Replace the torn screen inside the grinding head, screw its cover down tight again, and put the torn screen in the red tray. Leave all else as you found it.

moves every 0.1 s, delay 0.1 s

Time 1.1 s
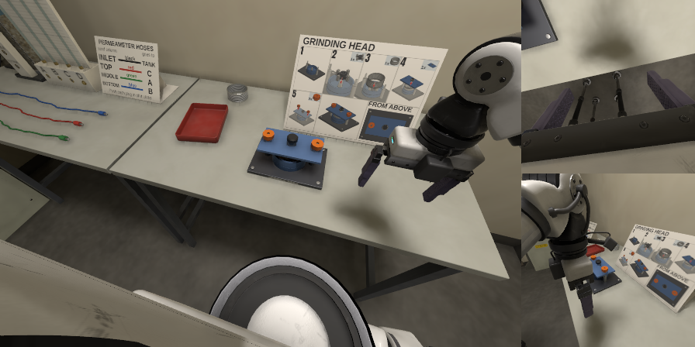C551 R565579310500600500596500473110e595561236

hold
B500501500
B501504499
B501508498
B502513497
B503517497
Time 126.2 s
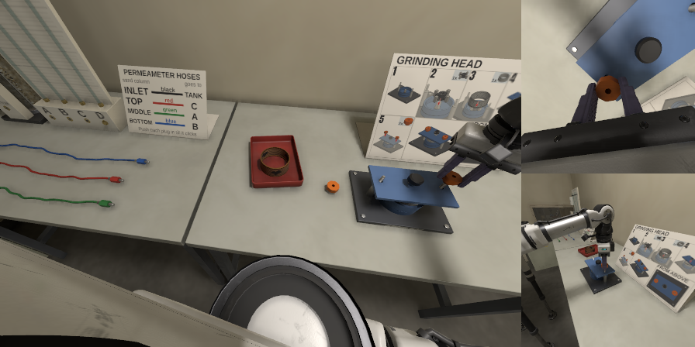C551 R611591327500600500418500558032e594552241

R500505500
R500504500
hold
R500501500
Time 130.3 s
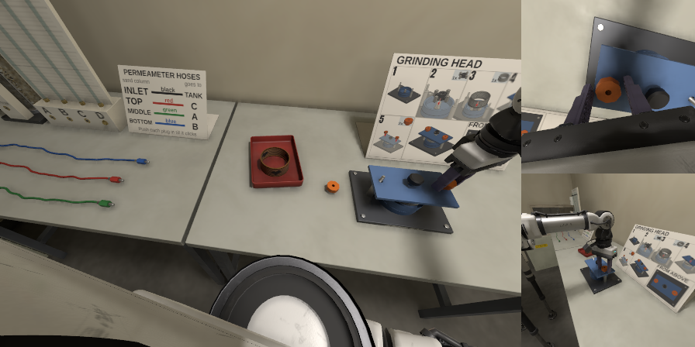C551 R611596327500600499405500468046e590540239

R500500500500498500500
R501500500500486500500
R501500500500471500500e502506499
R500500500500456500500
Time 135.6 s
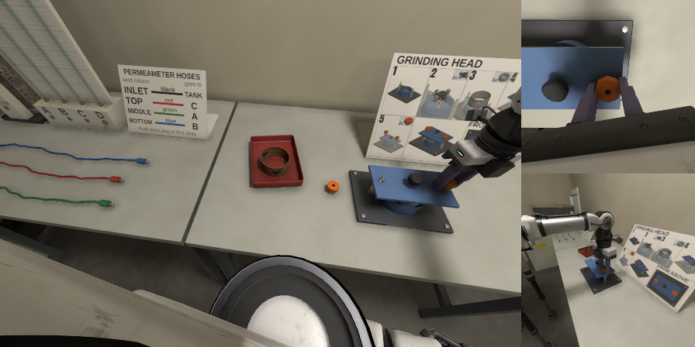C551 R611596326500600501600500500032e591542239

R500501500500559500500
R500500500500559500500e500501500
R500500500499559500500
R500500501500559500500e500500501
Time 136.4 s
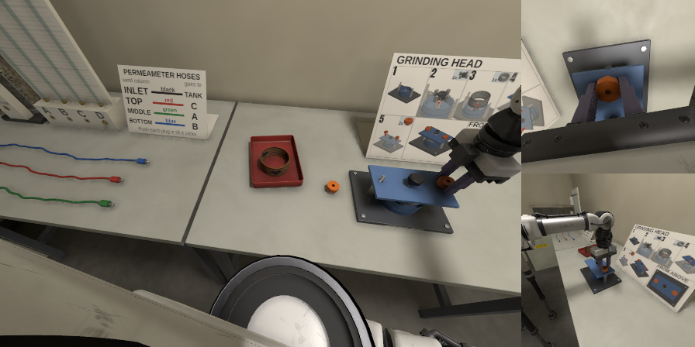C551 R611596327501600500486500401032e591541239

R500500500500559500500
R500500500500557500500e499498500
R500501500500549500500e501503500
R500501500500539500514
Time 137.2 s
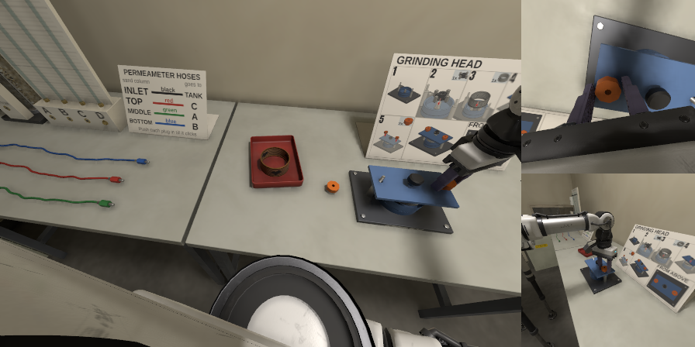C551 R611596328500600500405500468046e591541239

hold
R500499500500498500500
R500500500500486500500
R500500500500471500500
R500500500500456500500e503509500
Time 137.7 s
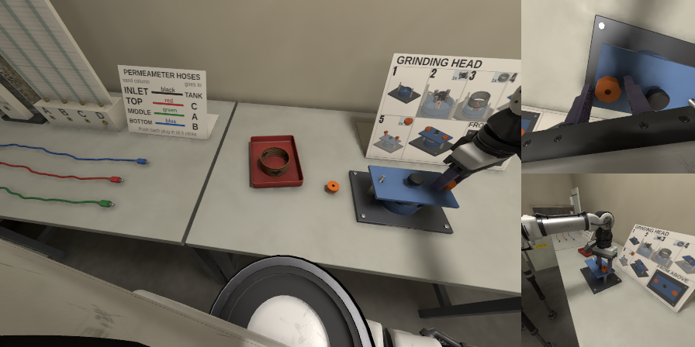C551 R611596327501600500408500461046e591542239

R500500500500446500500
R500500500500442500500e503511499
R500500500500442500500
R501500500500441500500e503511501
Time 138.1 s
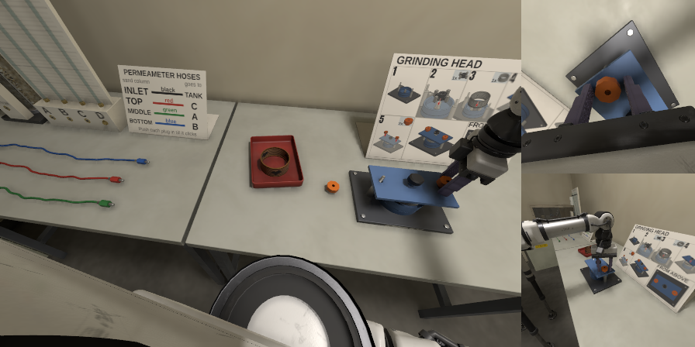C551 R611596327501600500457500410046e592547239

R500500500499441500500
R500500501500441500500e503510503
R500500501500441500500
R500500500500441500500e502509501
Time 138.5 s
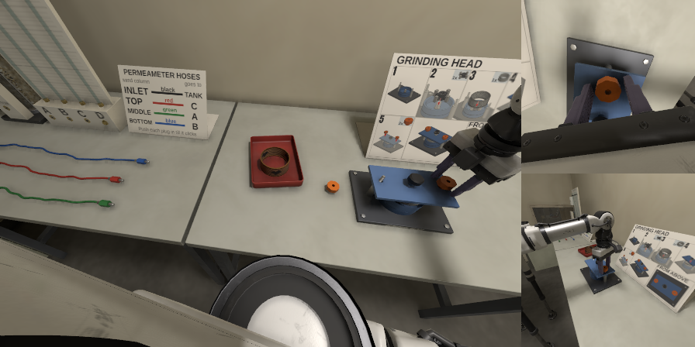C551 R611596327500600500540500408046e594552239

R500500500500441500500
R500500500500441500500e502507503
R499500500500441500500e499494500
R500500500500442499500e498491498
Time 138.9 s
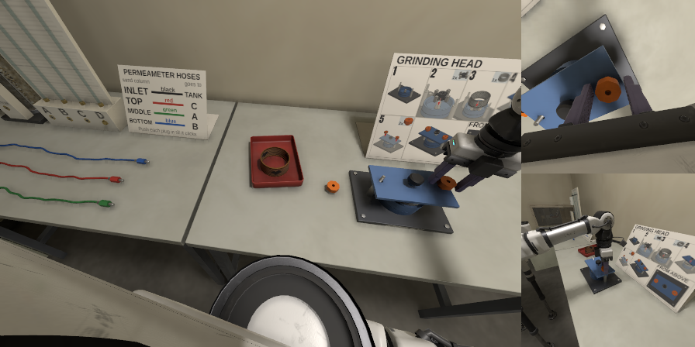C551 R611596327500600501596501471046e595556240

R500500499500442499500
R500500500500441500500e502507503
R500500500500441500500e501503502
R500500500500441500500e498492498
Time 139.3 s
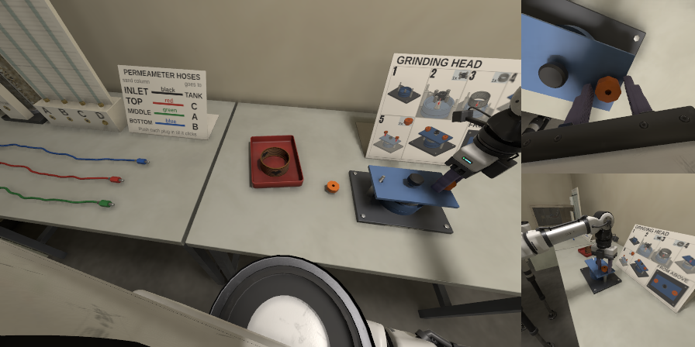C551 R611596327500600500585500553046e595555240

R500500499500441500500
R500500500500441500500e501503502
R500501500500441500500
R500500500500441500500e499495499
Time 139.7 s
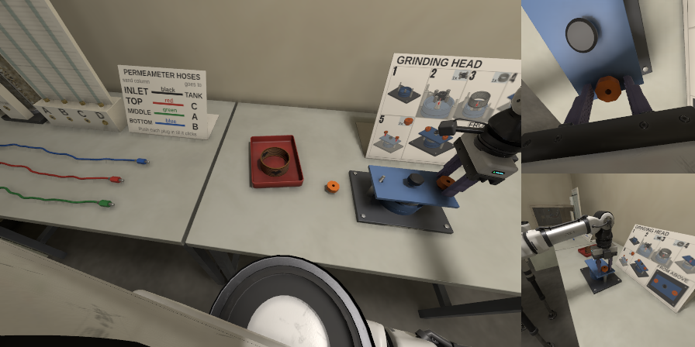C551 R612596327499600500516500599046e595555240

R500501500500443500500e498491498
R501500500500451499500
R500501500500462500460e501505501
R500500500500478500460
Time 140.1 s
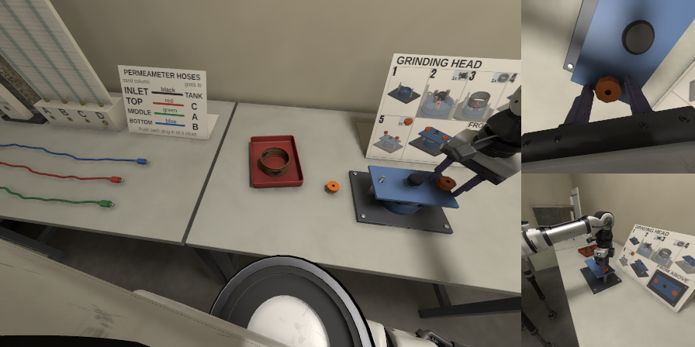C551 R612596327500600499440500580046e595554240

R500500500500492500460
R500500500
hold
hold
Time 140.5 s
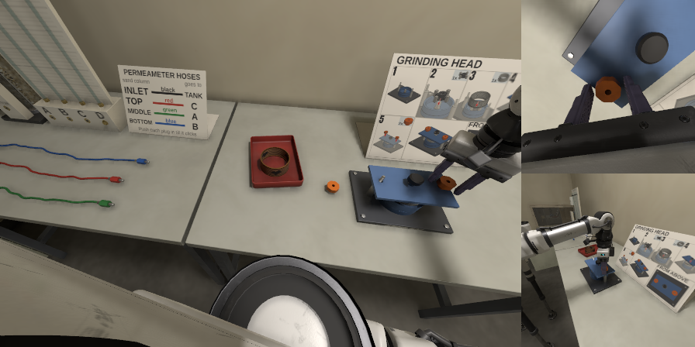C551 R612596327500600499425500567046e595555240

R500500500500500500463
hold
hold
hold
R500500500500514500500
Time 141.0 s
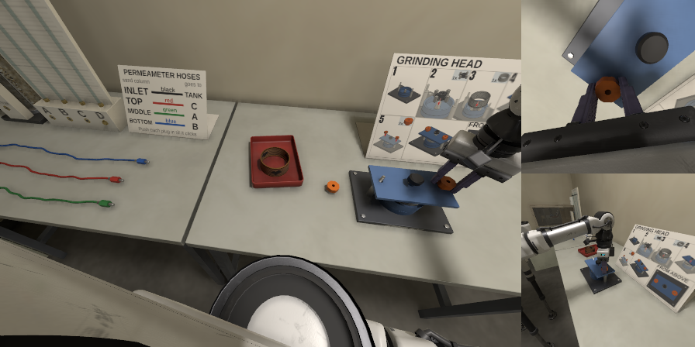C551 R612596327500600499425500567032e595555240

R500500500500530500500e499495499
R500500500500545500500e498491498
R500500499500553500500e497489497
R500500500500558500500
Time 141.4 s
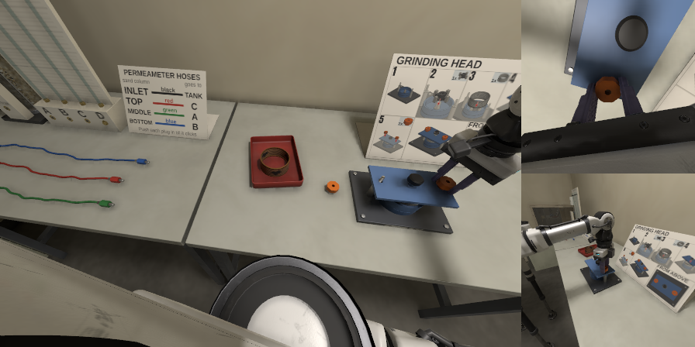C551 R612597327500600500465500594032e594553240

R500499500500559500500e497489499
R500500501500559500500
R500500501500559500500e497487500
R500500501500559500500
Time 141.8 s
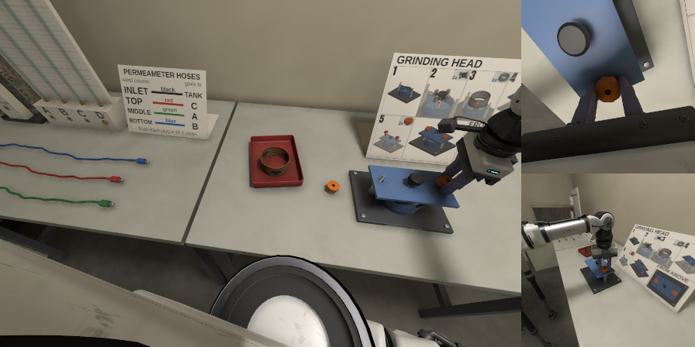C551 R612596327499600500548501588032e593549239

R500500501500559500500e496486500
R500500501500559500500
R500500501500559500500e495485500
R500499501500559500500e497491500
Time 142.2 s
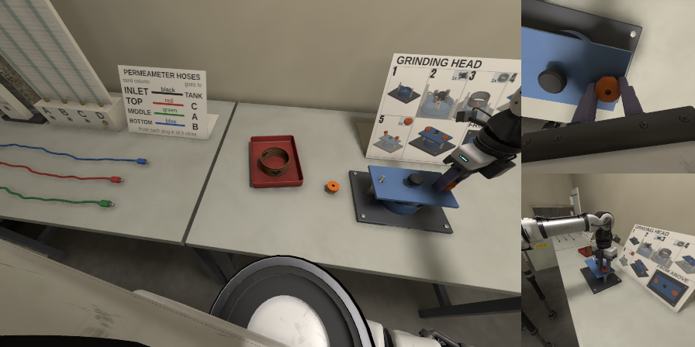C551 R611597326499600500598500522032e592544239

R500499501500559500500e500499501
R500499501500559500500
R500499501500559500500e500499501
R500499501500559500500
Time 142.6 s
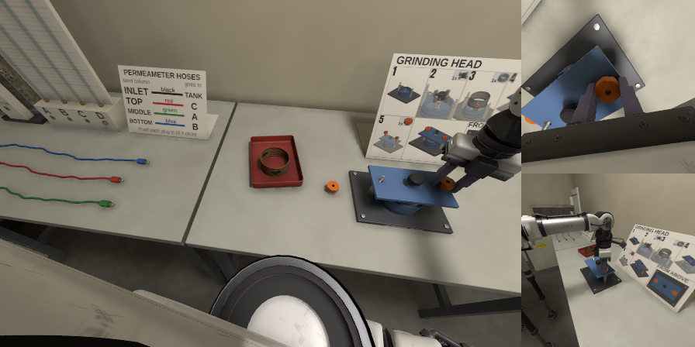C551 R611597326500600501580500440032e591542239

R500500501500559500500
R501500500500559500500e501503501
R501500500500559500500
R501500501500559500500
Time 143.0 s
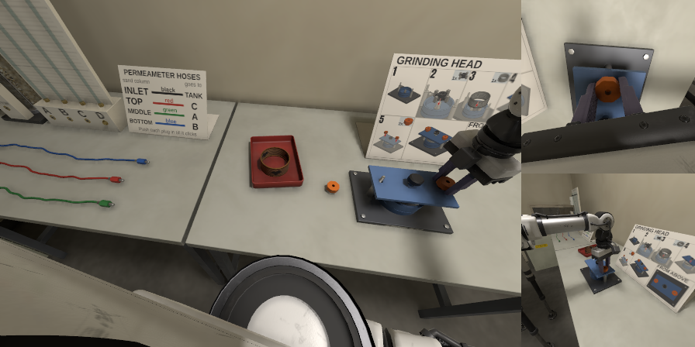C551 R611597327500600500507500400032e591541239

R500500501500559500500e501503501
R501500501500559500500
R501499500500557500500
R501499500500549500500e496488501
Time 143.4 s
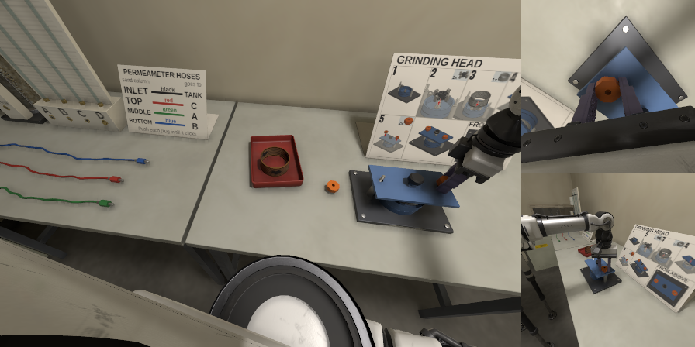C551 R611596328501600500423500436032e591541239

R501499500500539500515
R501499500500522500514
R501499500500508500500
hold
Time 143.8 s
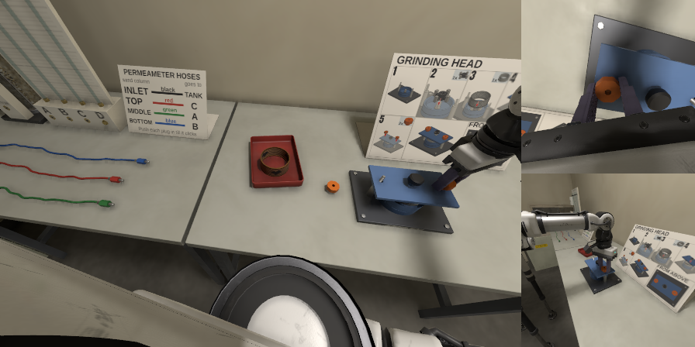C551 R611597328501600500405500468033e590538239

R500500500
hold
R500500500500497500500
R500500500500486500500
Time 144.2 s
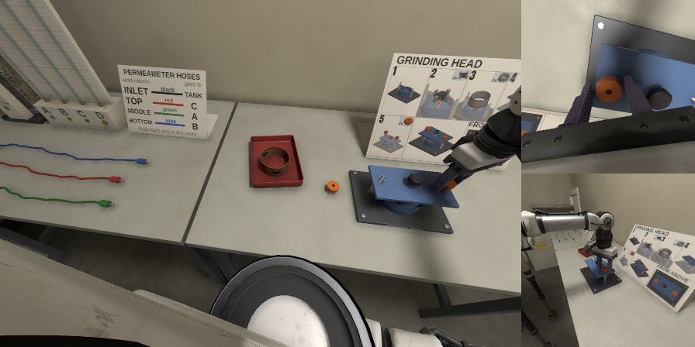C551 R611596328501600500406500467046e590538239

R499500500500471500500e502506499
R499500499500456500500
R500499499500447500500e504511499
R500500500500443500500
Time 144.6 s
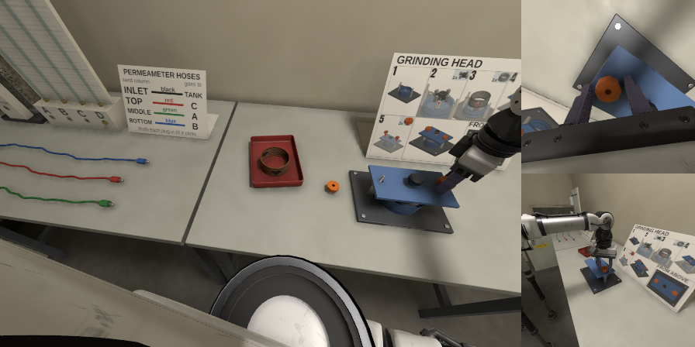C551 R611596327501600500431501428046e591541239

R500500500499441500500e505514502
R500501500499441500500e504513501
R500500500500441500500
R500500501500441500500e503511501
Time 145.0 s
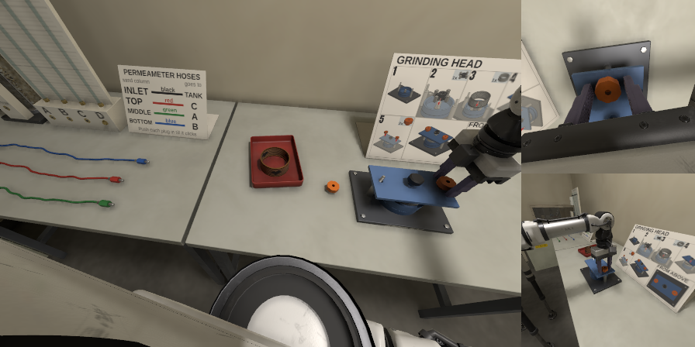C551 R611596327501600500509500400046e592546239

R500500500500441500500
R500500500500441500500e503510502
R500501499500441500500
R500500500500441500500e502508502
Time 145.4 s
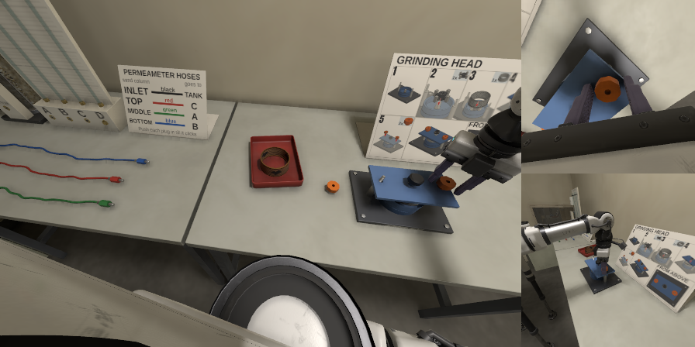C551 R611596326500600501581500442046e594552239

R500501500500441500500
R500500500500441500500e502507503
R499500500500441500500e501502502
R499500500500442499500e498491498
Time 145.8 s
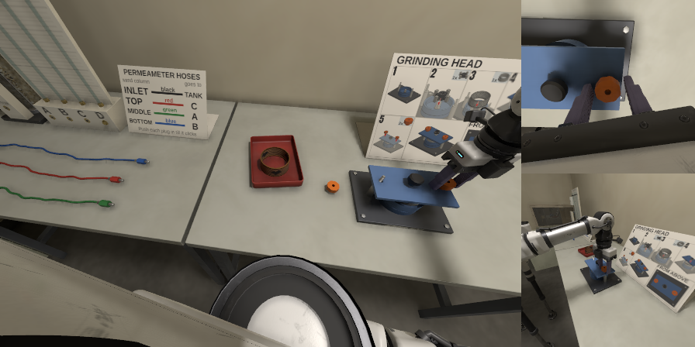C551 R611596326499600501597501524046e595556240

R500500500500442499500
R500500500500441500500e501503502
R500501501500441500500
R500500501500441500500e499496500
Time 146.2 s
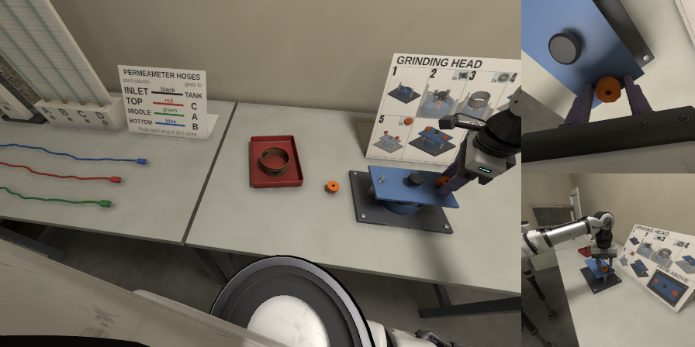C551 R611597327499600500546500589046e595555240

R500500501500441500500e498491499
R501499500500441500500
R501500499500443500500e501506499
R500501499500451500500
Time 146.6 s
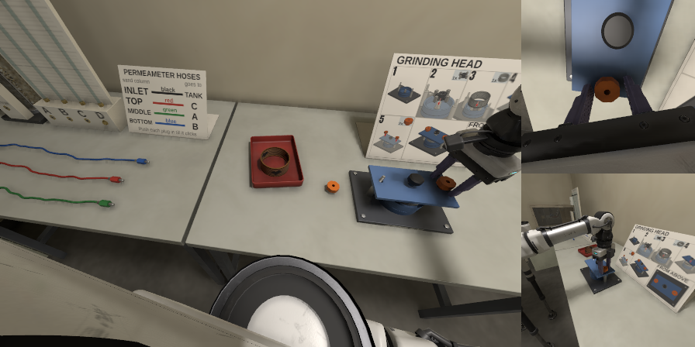C551 R612596327499600500463500593046e595555240

R500500499500462500460
R500500500500478500460e500502499
R500500500500492500460
R500500500
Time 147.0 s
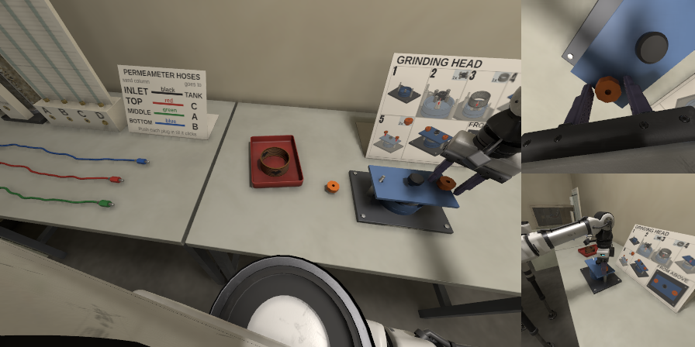C551 R612596327500600499426500567040e595557240

R500500500500500500467
hold
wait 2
R500500500500514500500
R500500501500530500500
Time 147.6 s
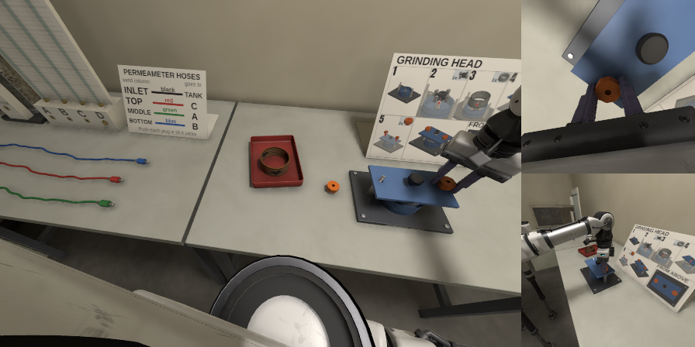C551 R612596327500600499426500568032e595556240

R500500501500545500500e499494500
R500500500500554500500e498489499
R500500500500558500500
R500500501500559500500e498490500
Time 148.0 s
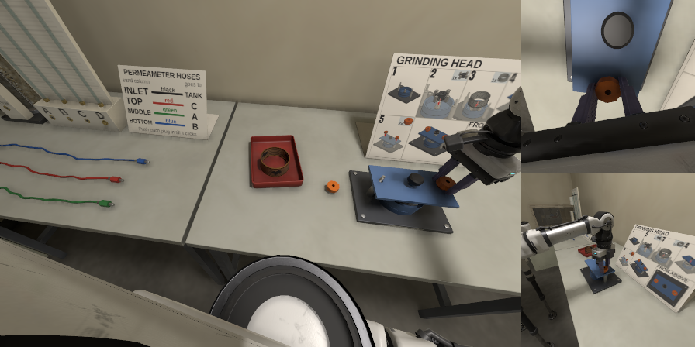C551 R612597327499600500485500599032e594554240

R500500501500559500500
R500500501500559500500e497487500
R500500501500559500500
R500500501500559500500e497487501
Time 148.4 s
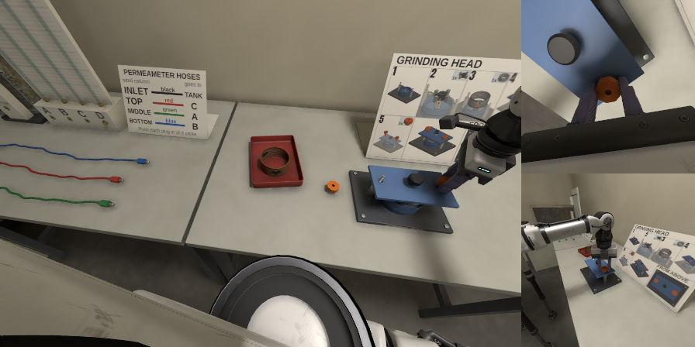C551 R612597327500600500565500576032e593550239

R500500501500559500500
R500500501500559500500e496486501
R500500501500559500500
R500500501500559500500e495485501
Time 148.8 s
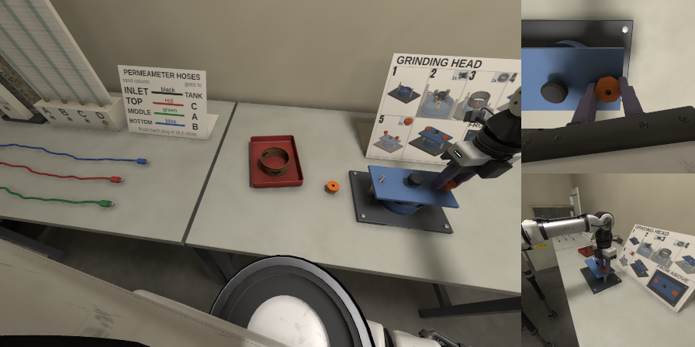C551 R611597327500600501600500500032e592545239

R500500501500559500500
R500500501500559500500e500498501
R500500501500558500500
R500500501500558500500e501502501
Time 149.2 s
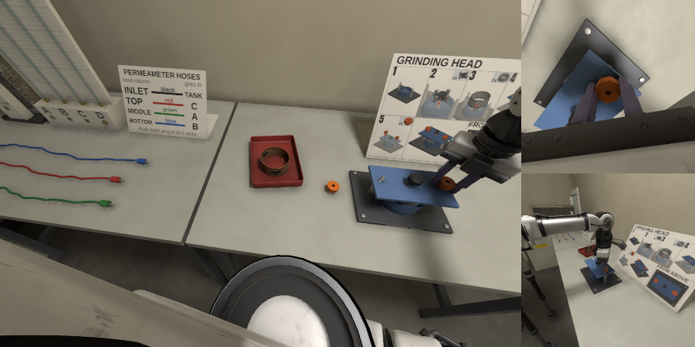C551 R611597327500600501566500425032e591542239

R500500501500559500500
R500500500500559500500
R500501500500559500500e501502500
R500501500500559500500
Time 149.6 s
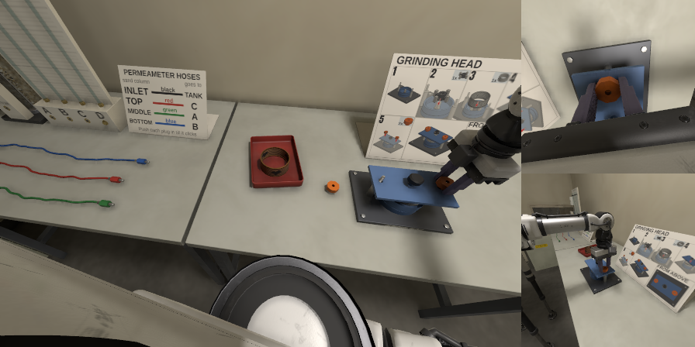C551 R611597327501600500487500401032e591541239

R500501500500559500500
R500501500500558500500e501503500
R500501500500550500500
R500501501500538500514
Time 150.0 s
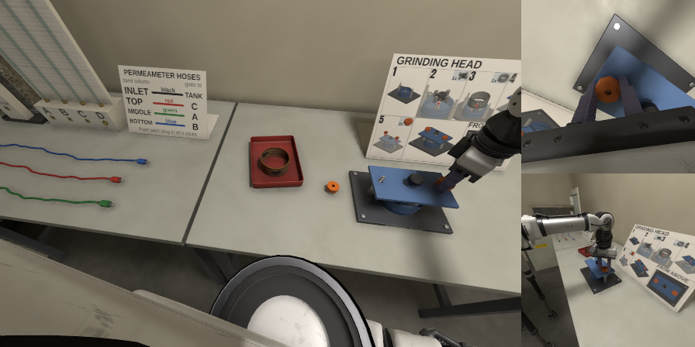C551 R611597327500600500417500444032e591541239

R500501501500522500500
hold
hold
R500499500500497500500
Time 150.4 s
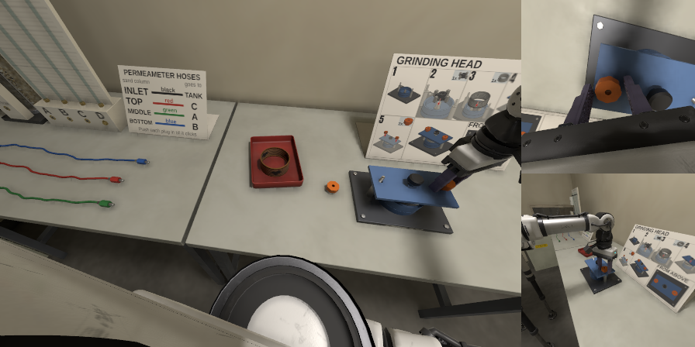C551 R611597328500600500405500468046e591541239

R500499499500486500500
R500500499500471500500
R500500499500456500500e503511499
R500500500500447500500
